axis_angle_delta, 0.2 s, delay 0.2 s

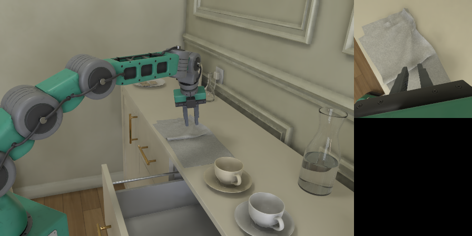R 748 -211 935, 31 1 -95, 47 -87 15, 26. Camera -287 -602 1418, 84 37 -39, 42 -91 4

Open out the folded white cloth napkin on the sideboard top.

position: -9.0 -2.5 -0.8; rotation: 0.19 0.61 0.77 16.3; gripper: 2.0
